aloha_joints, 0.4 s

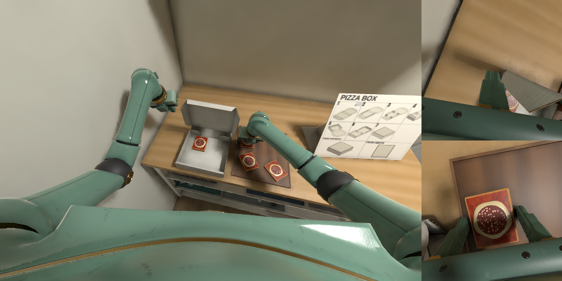R joints 36 20 -50 80 52 -93 75, 510 -165 906, 30 -4 -95, -11 -99 0, 77. L joints 34 10 -12 90 58 -117 56, 562 204 1052, 39 -13 -91, 1 -99 15, 0. Torso joints 487. Base. Camera 97 4 1512, 55 3 -83, 5 -100 0
[0.602, 0.167, -0.215, 1.569, 1.018, -2.050, 0.984, 0.00, 0.621, 0.353, -0.869, 1.388, 0.907, -1.619, 1.313, 0.70, 0.487, 0.000, 0.000, 0.000]

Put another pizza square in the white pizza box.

[0.602, 0.167, -0.215, 1.569, 1.018, -2.049, 0.984, 0.00, 0.620, 0.353, -0.870, 1.388, 0.906, -1.616, 1.312, 0.67, 0.487, 0.000, 0.000, 0.000]
